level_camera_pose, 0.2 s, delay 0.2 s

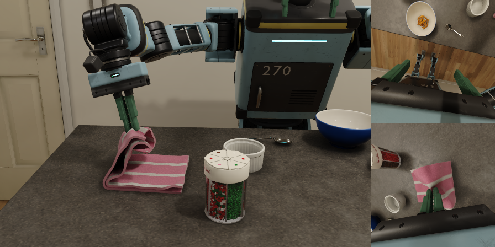R -110 272 717, 24 95 -22, -97 25 4, 4. L 318 67 1008, 0 100 0, -100 0 5, 110. Camera 1291, 0 35 94, 100 0 0
R472568429524595478403525504004 L579517502500600500400500505110

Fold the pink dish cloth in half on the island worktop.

R482577429547586478412548499000
